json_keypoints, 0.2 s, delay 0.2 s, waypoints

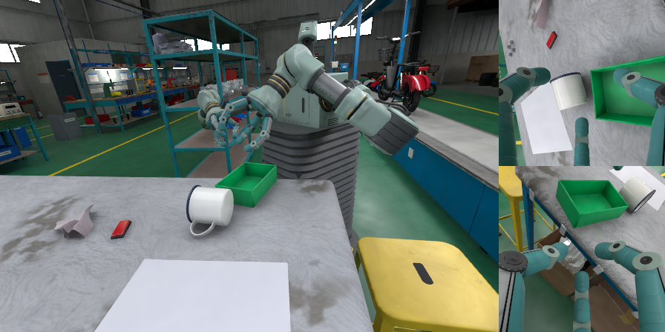R 475 40 953, 17 86 -48, 96 -25 -11, 35, tips 0 -26 146, 22 13 146, -22 13 146. L 556 263 1011, 71 -18 -69, -57 -72 -40, 79, tips 0 47 147, 41 -24 147, -41 -24 147. Camera 848 782 1169, -49 -79 -37, -83 55 -8
{"right": {"points": [455.0, -63.5, 1011.2, 448.7, 46.5, 956.2, 501.7, 32.6, 950.0], "thumb": [0.0, -26.0, 146.4], "index": [22.0, 12.6, 146.5], "middle": [-22.0, 12.6, 146.5]}, "left": {"points": [471.7, 283.7, 1093.1, 528.3, 227.1, 991.0, 584.4, 297.9, 1030.4], "thumb": [0.0, 47.4, 146.9], "index": [40.7, -23.6, 146.8], "middle": [-40.9, -23.7, 146.7]}}

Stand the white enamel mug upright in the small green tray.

{"right": {"points": [455.2, -63.8, 1011.1, 448.5, 46.3, 956.2, 502.3, 32.2, 949.9], "thumb": [0.0, -25.6, 146.1], "index": [22.6, 13.1, 146.2], "middle": [-22.6, 13.1, 146.2]}, "left": {"points": [538.0, 272.4, 1097.0, 563.9, 234.1, 971.3, 646.7, 301.0, 1024.2], "thumb": [0.0, 56.5, 146.9], "index": [49.2, -28.6, 146.9], "middle": [-49.2, -28.6, 146.8]}}
